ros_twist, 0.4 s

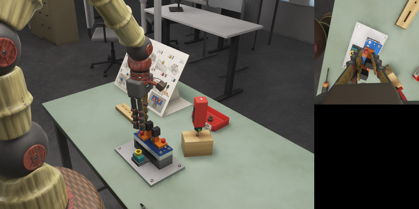R 475 102 142, 0 -1 -100, 95 30 -1, 24. Camera -100 -562 735, 60 61 -51, 71 -70 0

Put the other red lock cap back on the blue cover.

twist: {linear: {x: -0.022, y: 0.011, z: 0.179}, angular: {x: 0.00, y: -0.01, z: 0.00}}
gripper: {position: 0.064}
